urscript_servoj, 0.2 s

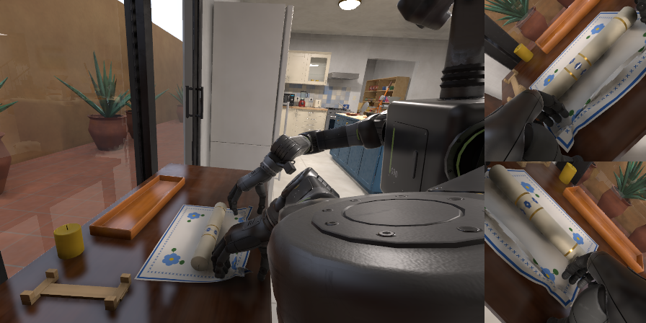R joints 69 46 -76 126 39 -75 58, 445 -106 796, 0 0 -100, 93 36 0, 60, tips 15 10 125, 21 84 125, 4 84 125, -13 85 121, -28 87 109. L joints 96 48 -110 137 35 -78 96, 399 142 796, 0 0 -100, -100 5 0, 59, tips 15 -10 125, 21 -84 126, 4 -84 125, -12 -84 121, -28 -86 109. Torso joints 206. Base. Camera 331 531 1145, 21 -94 -28, -97 -23 6
servoj([1.2021, 0.8066, -1.3198, 2.1980, 0.6869, -1.3039, 1.0085]) # right
rq_move(97) # right
set_thumb([0.015, 0.010, 0.125]) # right
set_index([0.021, 0.084, 0.125]) # right
set_middle([0.004, 0.084, 0.125]) # right
set_ring([-0.013, 0.085, 0.121]) # right
set_little([-0.028, 0.087, 0.109]) # right
servoj([1.6727, 0.8457, -1.9134, 2.3932, 0.6191, -1.3668, 1.6820]) # left
rq_move(98) # left
set_thumb([0.015, -0.010, 0.125]) # left
set_index([0.021, -0.084, 0.126]) # left
set_middle([0.004, -0.084, 0.125]) # left
set_ring([-0.012, -0.084, 0.121]) # left
set_little([-0.028, -0.086, 0.109]) # left
set_torso([0.206])
set_base([0.000, 0.000, 0.0000])

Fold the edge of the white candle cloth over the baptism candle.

servoj([1.2014, 0.8021, -1.3205, 2.1992, 0.6840, -1.3081, 1.0121]) # right
rq_move(105) # right
set_thumb([0.015, 0.013, 0.125]) # right
set_index([0.021, 0.082, 0.125]) # right
set_middle([0.004, 0.081, 0.125]) # right
set_ring([-0.013, 0.082, 0.121]) # right
set_little([-0.028, 0.084, 0.109]) # right
servoj([1.6717, 0.8406, -1.9121, 2.3912, 0.6196, -1.3692, 1.6842]) # left
rq_move(106) # left
set_thumb([0.015, -0.013, 0.125]) # left
set_index([0.021, -0.082, 0.126]) # left
set_middle([0.004, -0.081, 0.125]) # left
set_ring([-0.012, -0.081, 0.121]) # left
set_little([-0.028, -0.083, 0.109]) # left
set_base([0.000, 0.000, -0.0001])
